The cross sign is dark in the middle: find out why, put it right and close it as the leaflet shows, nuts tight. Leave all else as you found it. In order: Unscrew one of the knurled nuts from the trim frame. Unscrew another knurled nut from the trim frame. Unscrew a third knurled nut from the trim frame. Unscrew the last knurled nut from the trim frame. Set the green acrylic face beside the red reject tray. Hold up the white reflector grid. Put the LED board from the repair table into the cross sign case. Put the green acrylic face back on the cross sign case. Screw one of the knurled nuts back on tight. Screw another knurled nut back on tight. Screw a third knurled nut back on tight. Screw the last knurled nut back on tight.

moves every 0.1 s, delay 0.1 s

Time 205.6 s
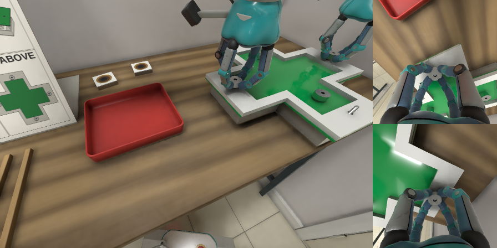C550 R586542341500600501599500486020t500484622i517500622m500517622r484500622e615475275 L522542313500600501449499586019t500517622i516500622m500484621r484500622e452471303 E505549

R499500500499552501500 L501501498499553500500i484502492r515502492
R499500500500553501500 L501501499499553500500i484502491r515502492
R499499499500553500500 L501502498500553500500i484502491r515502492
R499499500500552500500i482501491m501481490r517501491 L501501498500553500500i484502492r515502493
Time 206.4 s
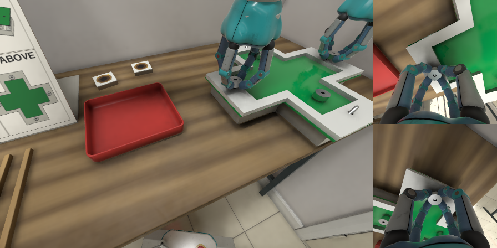C550 R586542341500600500488500401020t500483622i517500622m500516622r484500622e615476275 L522542313500600500585500553019t500516621i517500622m500484622r484500621e453470303 E505549

R499499500500551500500i482501491m501482490r517501491 L501501498500552500500i483502491r515502492
R499499499499552500500i482501491m501482490r517502491 L501501498500552500500i483502491r515502492
R499499499500552501500i482502491m501482490r517502491 L501501498500553500500i483502491r515502492
R499499499500552501500i482502490m501482490r517502491 L501501498500553500500t500490495i483502491m500516492r515502492
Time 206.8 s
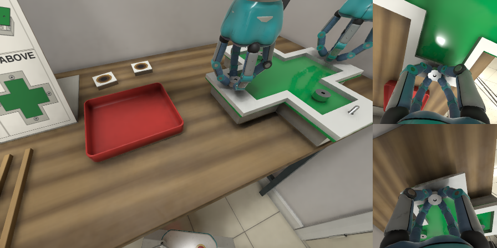C550 R586542341500600500423500437020t500483622i517500622m500516622r484500622e615477275 L522542313500600501598500480019t500516621i516500622m500484622r484500621e453470303 E505549

R499499499500552500500i482502490m501482490r517502491 L501501498500553500500i484502491r515502492
R499499499499552500500i482502490m501482490r517502491 L501501498500553500500i484502492r515502492
R499499499499552501500i482502491m501482490r517502491 L501501498500553501500i484502492r515502492
R499499499500552501500i482502491m501482490r517502491 L501501498500553501500i484502492r516502492
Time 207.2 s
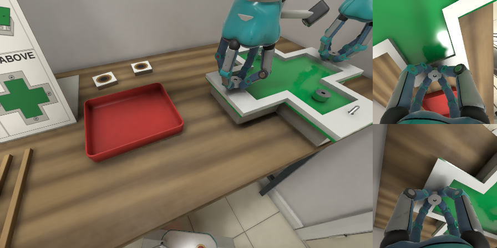C550 R586542341500600500400500508020t500483622i517500622m500516622r484500622e614478274 L522542313500600501556500417019t500516621i516500621m500484622r484500622e453470303 E505549

R499499499500548500500i482502491m501482490r517502491 L501501498500549500500i484502492r516502492
R499499499500530500500i483502491m501482490r517502491 L501501498500531500500i484502492r516502492
R499499499500511500500i483502491m501482490r517502491 L501501498500512500500i485502492r516502492
Ri483502491m501482491r517502491 Li484502492r516502492
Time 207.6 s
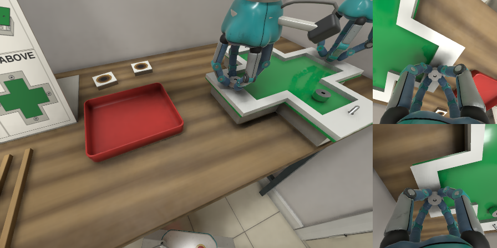C550 R586542341500600501420500560020t500483622i517500622m500516622r484500622e614478274 L522542313500600501504501400019t500516621i516500621m500484622r484500622e453470303 E505549

Ri483502491m501482491r517502491 Li485501492r516501492
Rt500509496i487501494m501486493r513501494 Lt500492496i488501494m500512494r512501494
Rt500503499i495500498m500495498r505500498 L500500499t500497499i496500498m500504498r504500498
R500498499500495501500t500499500i501500500m500501500r499500500 L500500499499497500500t500501500i501500500m500499500r499500500
R500498499500476500500t500498500i502500500m500502500r498500500 L500500499499483500500t500502500i502500500m500498500r498500500
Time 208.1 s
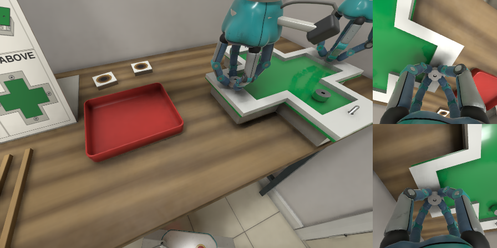C550 R586542341500600500419499558022t500482622i517500622m500517623r482500623e614478274 L522542313500600500505500400021t500517622i517500622m500483622r482500622e453470303 E505549

R500498499500457500500t500497500i503500500m500503500r497500500 L500500499500467500500t500503500i503500500m500497500r497500500
R500498499501447500500t500496500i504500500m500504500r497500500 L500499499500459500500t500503500i503500500m500497500r497500500
R501498499501445500500 L500499499500458499500
R500498499501445499500i503500500m500504500r497500500 L500498499501458499500i503500500m500497500r498500500
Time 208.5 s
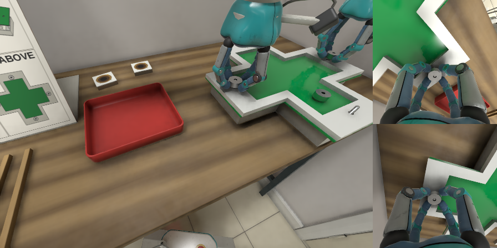C550 R586542340499600500400499491029t500478622i521500622m500521623r479500623e615477274 L522543313500600500556500417027t500520622i520500622m500479622r479500622e453470303 E505549

R500499499501446499500t500498500i503500500r497500500 L499498499501459500500t500501500i502500500
R500499499500445500500m500503500r497500500 L499499499500459500500t500502501i502500501r498500501
R500498499500445500500t500498501i502500501 L500499499500458500500t500503501i502500501m500498501r498500501
R499498499501446500500 L500499500500458500500i503500501m500498501r498500501
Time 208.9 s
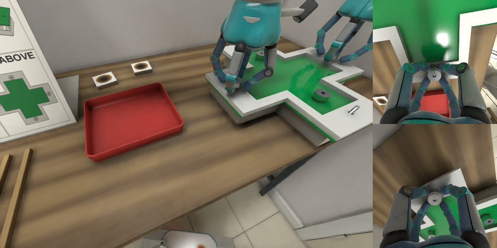C550 R586542340499600500438499422035t500476623i524500622m500524623r476500623e615477275 L522543313500600500594500465031t500522622i522500622m500477622r477500623e453470303 E505549

R500498499501445499500 L500498499500458500500t500502501
R500499499501445499500 L500498499500458499500r499500500
R500498500500445500500 L500499499500459499500r499500500
R500498499500446500500 L500499499500459500500
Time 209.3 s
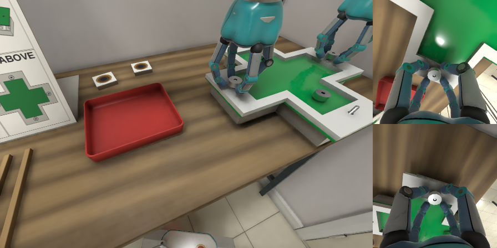C550 R586542341500600500514500401036t500475623i525500623m500524623r476500623e615476275 L522542313500600500597500526035t500524623i524500623m500476623r476500623e452470303 E505549

R499499499501446500500 L500499499500458500500
R500499499501445500500 L500498499500458500500
R500498499501445500500 L499499499500458500500
R500498499500446500500 L500499499500458500500
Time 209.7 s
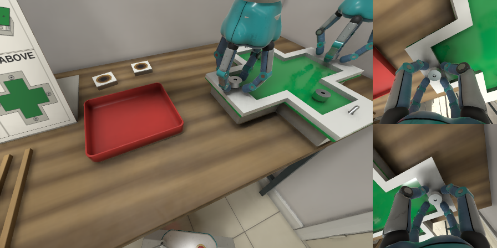C550 R586542340499600500581501442036t500475623i525500623m500524623r476500623e615475275 L522542313500600500564500577035t500524623i524500623m500476623r476500623e453470303 E505549

R500499499500445499500 L500499499500458500500
R500499500501445499500 L500498499500459500500
R500498500501445500500 L499498499500459500500
R500498499500445500500 L500499499500458500500
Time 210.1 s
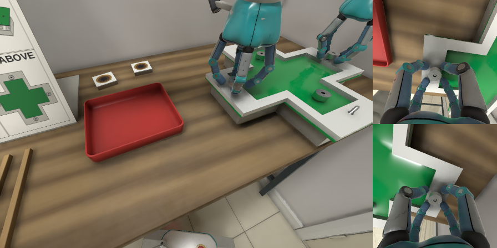C550 R586542341500600500598500519036t500475623i525500623m500524623r476500623e615475275 L522542313500600500507500600035t500524623i524500623m500476623r476500623e453470303 E505549

R500498499500446500500 L500499499500458500500
R500499499501445500500 L500499499500458500500
R500499499501449500500 L500498500500461499500
R500499499500468500500 L500498499500476500500
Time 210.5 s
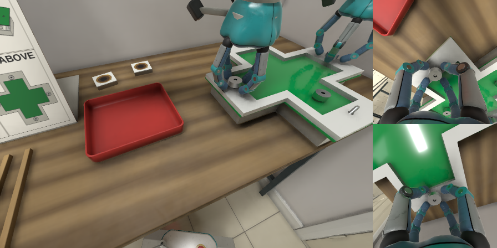C550 R586542340499600500556500583036t500475623i525500623m500524623r476500623e615474275 L522542313500600500449500586035t500524623i524500623m500476623r476500623e452471303 E505549

R499498499500488500500 L500499499500491500500e500504500
L500499499
hold
hold
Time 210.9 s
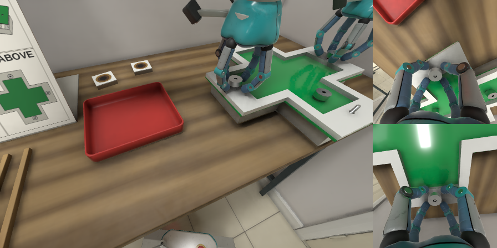C550 R586541340499600500546500589036t500475623i525500623m500524623r476500623e615474275 L522542313500600500442500582035t500524623i524500623m500476623r476500623e452471303 E505549

hold
Rt500505500i495500500m500496501r504500501 Lt500495500i496500500m500504500r505500500
R500499499500501500500 L500499499500501500500
Rt500505500i495500500m500496500r505500500 Lt500494500i496500500m500505500
R500499499500501500500t500505500i495500500m500494500r506500500 L500499499500501500500t500495500i496500500m500505500r505500500
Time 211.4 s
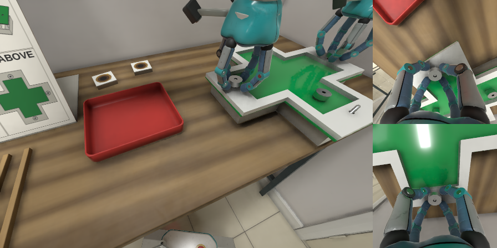C550 R586541340499600500547500588028t500480623i520500623m500521623r479500624e615474275 L522542313500600500443500582027t500520623i521500623m500479623r480500623e452471303 E505549

Rt500502499i497500499m500496499r504500499 Lt500499499i496500500m500505500r505500500
R500498499500505500500t500506497i491500496m500490496r510500496 L500499499500505500500t500500499i496500500
R500498499500523500500t500510495i485500493m500485493r516500492 L500499499501524500500t500494497i495500497m500506497r506500497
R500498499500543500500t500509496i487500494m500486493r514500493 L500499499501544500500t500488495i488500494m500513493r513500493
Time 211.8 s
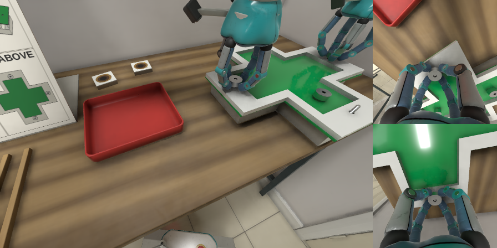C550 R586542340499600500560500580020t500484622i516500622m500517623r483500623e615474275 L522542313500600500456500590023t500519623i519500623m500482623r482500623e452471303 E505549

R500498499500553500500 L500498499500553500500t500484493i482500490m500518490r518500489
R500498499500555500500m500488494 L500498499500555501500
R500497499500556500500 L500498499500555500500r517500491
R500497499500556500500 L500497499500555500500m500518490r516500491
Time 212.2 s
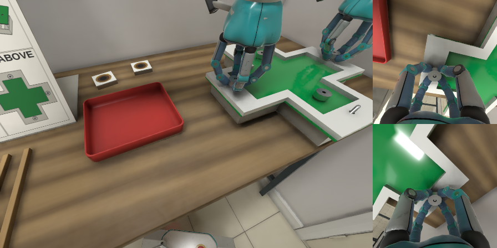C550 R586542340500600500599500513020t500484622i516500622m500517622r483500623e615474275 L522542313500600500534500594020t500516623i518500622m500483622r484500622e453471302 E505549

R500498499500555501500 L500497499500556500500
R500498499500555501500 L500498499501556500500
R499497499500556500500 L500498499501555500500
R499498499499556500500e498498502 L500497499500555500500
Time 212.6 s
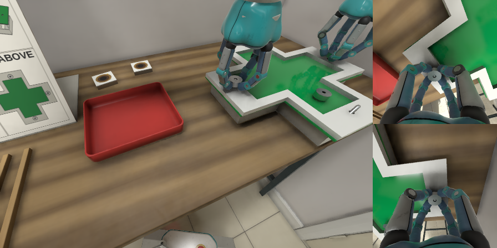C550 R586542341500600500577500436020t500484622i516500622m500517622r483500623e615475275 L522542313500600501592500539019t500516623i517500622m500483622r484500622e453470303 E505549

R499498499500555501500 L500497499500556500500
R499497499500555501500 L500498499500556500500
R499497499500555500500t500508496i487500493m500487493r514500493 L500497499500555500500
R499498499499556500500t500510495i485500492m500485492r516500492 L500497499500555500500
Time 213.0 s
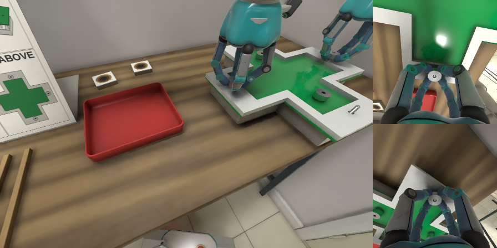C550 R586542340500600500506500400020t500484622i516500622m500517622r483500623e615475275 L522543313500600500592500460019t500516623i517500622m500483622r484500622e452470303 E505549

R499497499500556500500t500508496i487500493m500487493r514500493 L500497499500556500500
R499497499500556501500t500510495i485500492m500485492r515500492 L500497499501556500500
R499497499500555501500t500511494i483500491m500483491r517500490 L501497499501555500500
R499497499500555500500t500512494r518500490 L501497499500555500500
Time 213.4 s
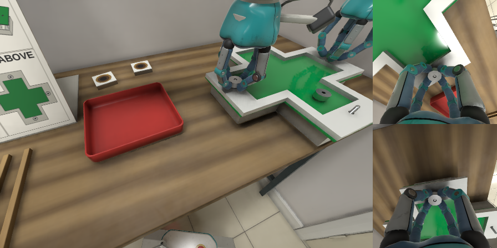C550 R586542340499600500431500428019t500484622i516500622m500516622r484500623e615476274 L522543313500600501533500406019t500516623i517500622m500483622r484500622e452470303 E505549

R499497499499555500500t500510495i485500492m500485492r515500492 L501497499500555501500
R499497499500556501500t500511494i483500491m500484491r517500491 L501497499500556500500
R499497499500556501500t500512494m500483490r518500490 L500497499500556500500
R499497499500555500500m500483491 L500497499500556500500
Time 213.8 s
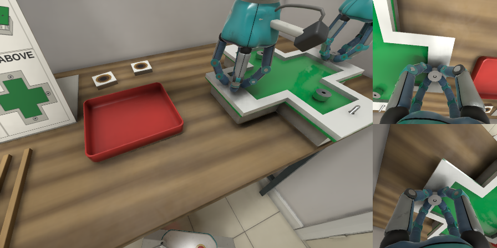C550 R586542340499600500400499501019t500484622i516500622m500516622r484500622e615477274 L522543313500600500453500412019t500516623i517500622m500483622r484500622e453470303 E505549

R499497499499555500500 L501497499501555500500
R499497499500552500500 L501497499501551500500
R499497499500533500500 L500497499500533500500
R500497499500512501500 L500497498500513500500
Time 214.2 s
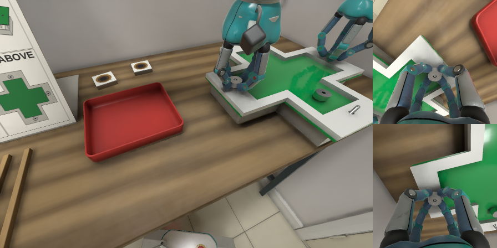C550 R586542340500600500423500564019t500484622i516500622m500516622r484500622e614478274 L522543313500600500408500461019t500516623i517500622m500483622r484500622e453469303 E505549

hold
hold
Rt500506497i491500496m500491496r509500496 L500497499500499500500t500493497i492500496m500510495r509500496
R499497499501496500500t500499500i499500500m500499500r501500500 L500497499500495500500t500501500i499500500m500501500r501500500
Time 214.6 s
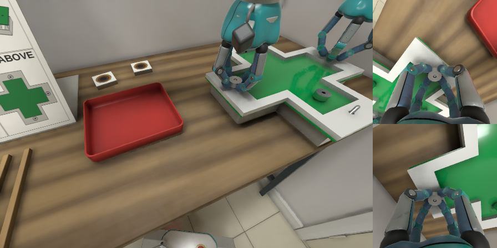C550 R586542340499600500424499565019t500484622i516500622m500516622r483500623e615478274 L522543313500600500407500463020t500517623i517500622m500483622r483500622e453469302 E505549

R499497499501477499500t500498500i501500500m500501500r499500500 L500497499500477500500t500501500i501500500m500499500r499500500
R500498499500456499500t500498500i503500500m500503500r498500500 L500498499500457500500t500502500i502500500m500498500r498500500
R500498499500446500500t500497499i504500499m500504499r497500499 L500498499500446499500t500503499i503500499m500497499r497500499
R500499498500445500500t500495500i505500500m500505500r494500500 L500499499500444499500t500505500i505500500m500495500r495500500
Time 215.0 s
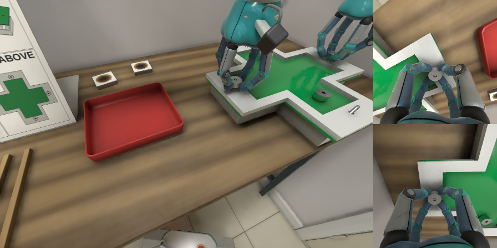C550 R586542340500600500402500518026t500480622i519500622m500519622r480500623e615477275 L522542313500600500439500420025t500520623i520500622m500481623r481500623e453469303 E505549

R500499498501445500500t500495500i505500500m500505500 L499499499500445500500t500505500r495500500
R500499499501444500500t500497501i504500501m500504501 L499499499500445500500i503500501m500496501
R500498499501444500500 L500499499500445500500
R500498499501444499500 L500499499500444500500
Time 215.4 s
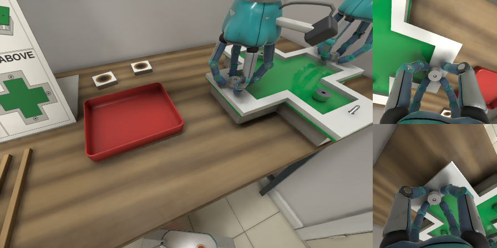C550 R586542340499600500420499440035t500476623i524500623m500524623r476500623e615476274 L522542313500600500517500401035t500525623i524500623m500476623r476500623e453470303 E505549

R500498499501445499500 L499499499500444500500i501500500
R500499499500445499500 L499498499500445500500
R500499499500445500500 L500498499500445500500
R500499499500444500500 L500499499500445500500
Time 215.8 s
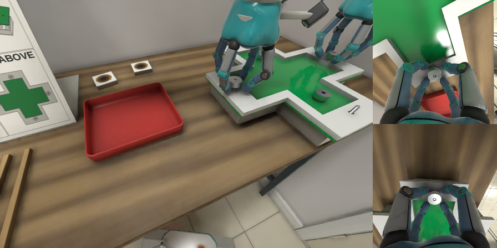C550 R586542340500600500489500401035t500476623i524500623m500524623r475500623e615476275 L522542313500600500584500445035t500525623i525500623m500476623r476500623e453470303 E505549

R500498499501444500500 L500499499501445500500
R500498499501445500500 L500499499501444500500
R500498499501445500500 L500498499500444499500
R500498500501445499500 L500498499500445499500
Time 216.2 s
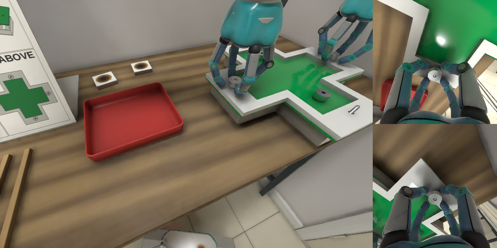C550 R586542340499600500566501424035t500476623i524500623m500524623r475500623e615475275 L522542313500600500597500524035t500525623i525500623m500476623r476500623e453470303 E505549

R500498500500444499500 L500498500500445500500e500504500
R500498499500444500500 L500499499500444500500
R500499499500445500500 L499499499500444500500
R500498499501445500500 L500498499500445500500
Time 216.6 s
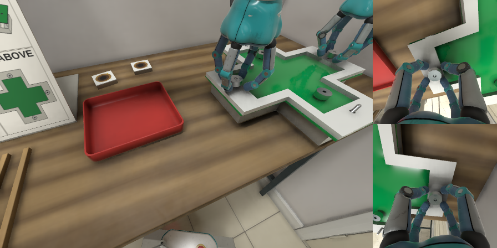C550 R586541340500600500600500497035t500476623i524500623m500524623r475500623e615474275 L522542313500600500549500587035t500525623i525500623m500476623r476500623e452470303 E505549

R499498499501444500500 L500499499500445500500
R500499499501444500500 L500499499500445500500
R500499499500445499500 L500499499500445500500
R500498499500449499500 L500498499500448499500
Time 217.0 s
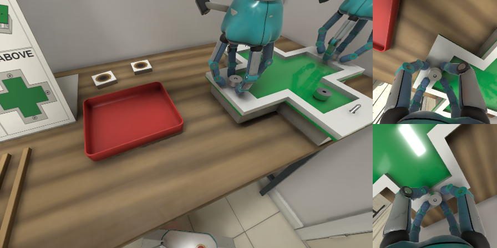C550 R586541340500600500570500571035t500476623i524500623m500524623r475500623e615474275 L522542313500600500470500595035t500525623i525500623m500476623r476500623e452470303 E505549

R500498499500467500500 L500498499500467500500
L500498499500488500500
R500499499 L500499499
hold
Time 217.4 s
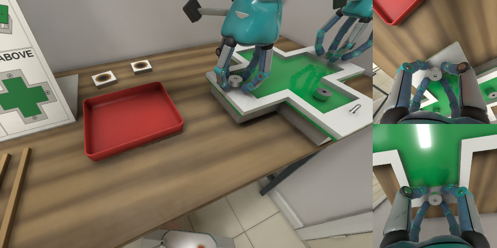C550 R586541340500600500547500588035t500476623i524500623m500524623r475500623e615473275 L522542313500600500443500582035t500525623i525500623m500476623r476500623e452470303 E505549

hold
L500498499
Rt500505500i495500500m500495500r505500500 Lt500495500i496500500m500505500r504500500
hold
Rt500505500i495500500m500495500r505500500 Lt500495500i496500500m500506500
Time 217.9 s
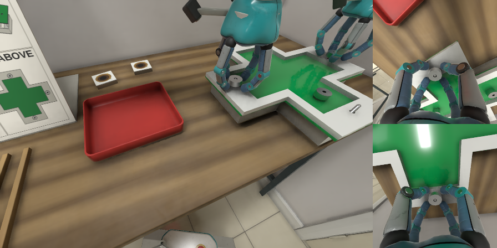C550 R586541340500600500547500588029t500479623i521500623m500521623r478500623e615473275 L522542313500600500444500583029t500521623i522500623m500479623r478500623e452470303 E505549

R500498499500501500500t500505500i495500500m500495500r505500500 L500499499500501500500t500495500i496500500m500506500r504500500
Rt500502499i497500499m500497499r504500499 Lt500496500i496500500r504500500
R500499499500501500500t500506497i491500496m500490496r510500496 L500499499500501500500t500500499i496500501m500501500r504500501
R500499499500513500500t500510495i485500492m500484492r516500492 L500499499501513500500t500496499i497500499m500506498r503500499
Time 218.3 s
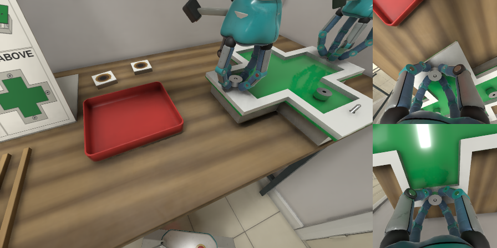C550 R586541340500600500548500588022t500483622i517500623m500518623r483500623e615473275 L522542313500600500445500583023t500519624i519500623m500482624r481500623e452470303 E505549

R500498499500534500500t500512494i482500490m500481490r519500490 L500499499501534500500t500491496i490500495m500513494r510500495
R500498499500549500500r517500490 L500499499500549500500t500486493i483500490m500520489r516500490
R500498499500554500500 L500498499500554501500t500486493i483500490m500520489r516500491
R500498499500555500500r517500491 L500498499500555500500
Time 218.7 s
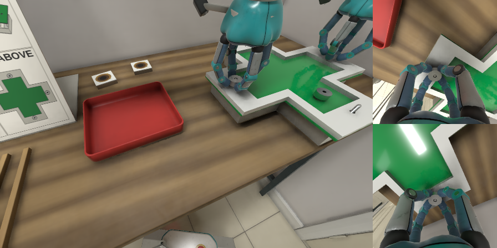C550 R586541340500600500590500543019t500484622i516500622m500517622r484500622e615474275 L522542313500600500504500600019t500516623i517500622m500484623r484500622e453470303 E505549

R500498499500556500500 L500498499500555500500
R500498499500555500500 L500498499500555500500
R500498499500555501500 L500498499501555500500
R500498498500555501500 L500497499501556500500
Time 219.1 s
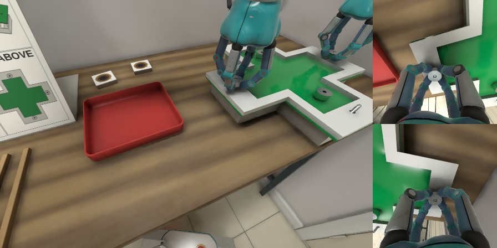C550 R586541340500600500593501463019t500484622i516500622m500517622r484500622e615475275 L522542313500600500575500566019t500516623i516500622m500484623r484500622e452470303 E505549

R500498498500555500500 L500497499500555500500
R500498498499555500500 L500498499500555500500
R500498498499555500500 L500498499500555500500
R500498498500555500500 L500497499501555500500
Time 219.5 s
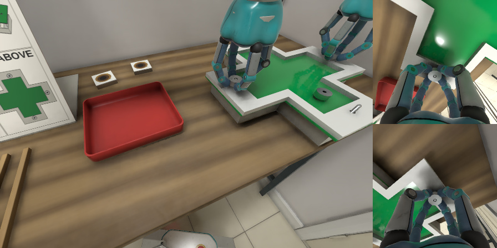C550 R586541340500600500537500407019t500484622i516500622m500516622r484500622e615475275 L522542313500600500599500490019t500516623i516500622m500484623r484500622e452470303 E505549

R499498498500555500500e500498500 L500497499501555500500
R499498498500555501500 L500497499500555500500
R499498498500555501500 L500498499500555501500
R499497498499554500500 L500497499500555500500
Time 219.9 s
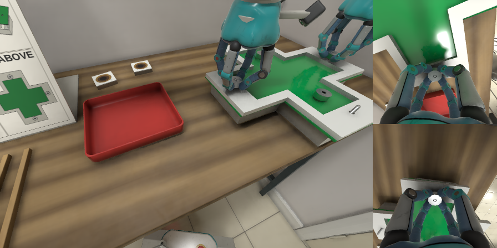C550 R586542340499600501458500409019t500484622i516500622m500516622r484500622e615475274 L522543313500600500561500421019t500516623i516500622m500484623r484500622e453470302 E505549

R499497498499554500500 L500497499500555500500
R499498498500555500500 L500497499500555500500
R499497498500555501500 L500497499501554500500
R499497498500555501500 L500497499501555500500
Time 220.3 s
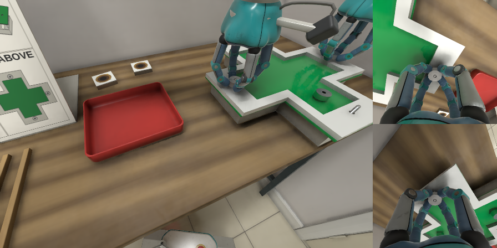C550 R586542340500600501405500468019t500484622i516500622m500516622r484500622e615476274 L522543313500600500485500401019t500516623i516500622m500484623r484500622e452470303 E505549

R499498499499555500500 L500497499500555500500
R499497499499555500500 L500497499500555500500
R499497499500555500500 L500497499500555500500
R499497499500543501500 L500497499501543500500
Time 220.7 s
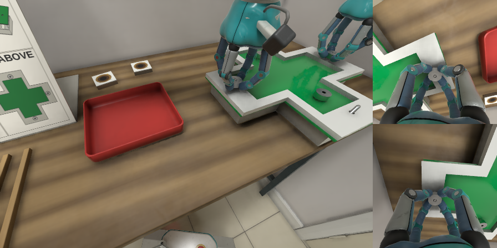C550 R586542340500600500412500547019t500484622i516500622m500516622r484500622e615477274 L522543313500600500418500443019t500516623i516500622m500484623r484500622e452470303 E505549

R499497499500521501500 L500497499501521500500
R499497499500506500500
hold
L500497499500500500500
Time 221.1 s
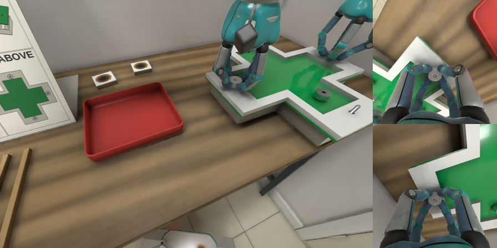C550 R586542340500600500422500563019t500484622i516500622m500516622r484500622e615477274 L522543313500600500408500460019t500516623i516500622m500484623r484500622e452469303 E505549

hold
Ri484500492
Rt500506498i492500497m500491496r509500496 Lt500493497i492500497m500510496r507500497
R500498499500499500500t500501500i499500500m500499500r501500500 L500497498500499500500t500499500i499500500m500501500r501500500
R500498499501487500500t500499500i501500500m500501500r499500500 L499498498500487500500t500501500i501500500m500499500r499500500
R500498499501466500500t500497500i502500500m500503500r497500500 L499498498500466500500t500503499i502500499m500498499r498500499
R500499499500451500500t500496499i503500499m500503499r497500499 L500499498500451500500t500504499i503500499m500497499r497500499
